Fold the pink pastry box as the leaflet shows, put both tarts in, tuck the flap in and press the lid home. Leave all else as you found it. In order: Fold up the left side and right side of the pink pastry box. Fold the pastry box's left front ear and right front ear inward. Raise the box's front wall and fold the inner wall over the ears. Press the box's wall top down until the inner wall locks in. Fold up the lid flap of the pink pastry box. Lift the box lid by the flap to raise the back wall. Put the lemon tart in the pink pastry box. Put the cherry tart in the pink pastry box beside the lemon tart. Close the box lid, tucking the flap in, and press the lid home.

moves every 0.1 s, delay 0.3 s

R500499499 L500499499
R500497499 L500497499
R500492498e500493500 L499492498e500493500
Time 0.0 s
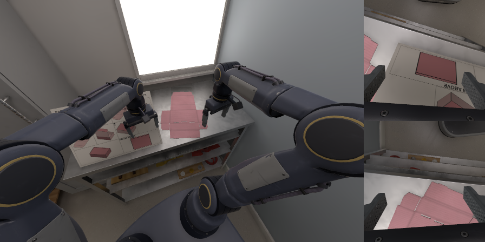C547 R541607348500600500414500448110e562538273 L459616339500600500414500448110e442544263 E469547

R499485498e500485500 L499486498e500485500
R499479498e500479500 L500479498e500480500
R500475499e500479500 L500475499e500479500
R500473499e500479500 L500473499e500478500
R500476499e500479500 L499476499e500479500
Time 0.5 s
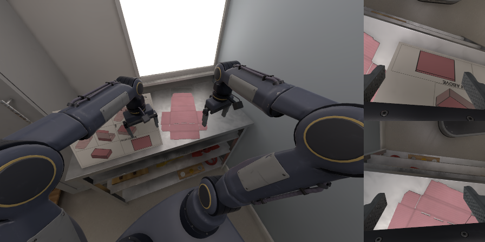C547 R541607348500600500414500448110e562538273 L459616339500600500414500448110e443544263 E469547

R499478499e500479500 L499478499e500479500
R499479498e500479500 L500480499e500480500
R500479498e500479500 L500479498e500479500
R500479498e500479500 L500479498e500479500
R500478499e500479500 L499478499e500479500
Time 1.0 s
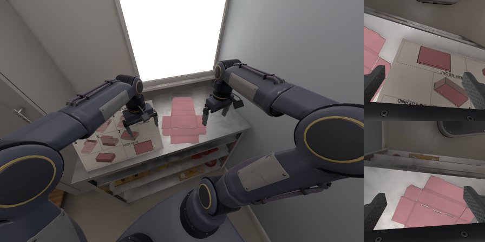C547 R541606348500600499414500448110e562539273 L459614339500600500414500448110e443545263 E469547

R499478499e500479501 L499478499e500479500
R499479499e500479500 L500479498e500479500
R500478498e500479500 L500479498e500479500
R500480498e500479500 L500480499e500479501
R500487499e500480501 L499486499e499481501
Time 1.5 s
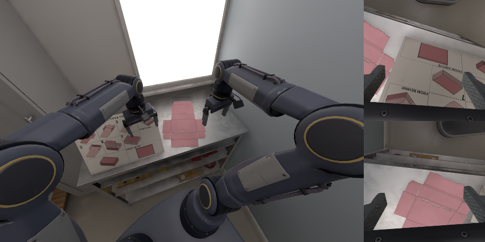C547 R541606348500600500414500448110e562538273 L459614339500600500414500448110e443544263 E469547

R499494499
hold
R500499498
hold
L500498498
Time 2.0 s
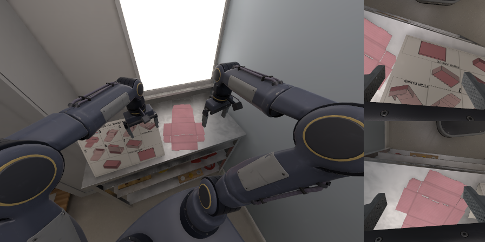C547 R541608348500600499414499448110e562538274 L459616339500600499414500448110e442544264 E469547

hold
B503498493
B508494480
B514489466
B520485453
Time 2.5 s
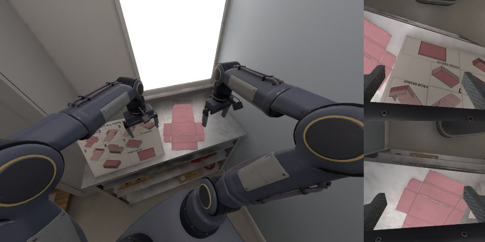C547 R541607348500600500414500448110e562538274 L459616339500600500414500448110e443544264 E469547

B525481441
B528478433
B529476429
B529475427
B528476429
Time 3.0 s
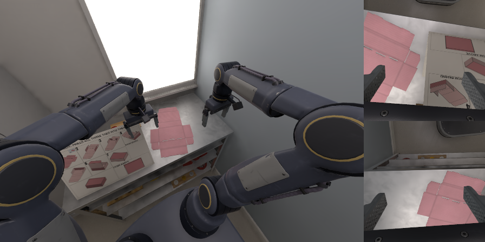C547 R541608348500600500414500448110e562538274 L459616339500600500414500448110e443544264 E469547

B527478433
B523482443
B519485453
B514489467
B508494482
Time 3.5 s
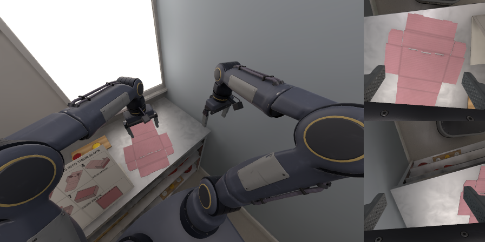C547 R541608348500600499414499449110e562538273 L459616339500600499414500448110e442544263 E469547

hold
hold
hold
hold
hold
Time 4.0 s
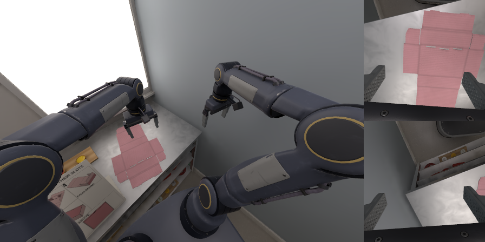C547 R541607348500600500414500448110e562538273 L459616339500600500414500448110e442544263 E469547

hold
hold
E502500
E518502
E547505
E581509
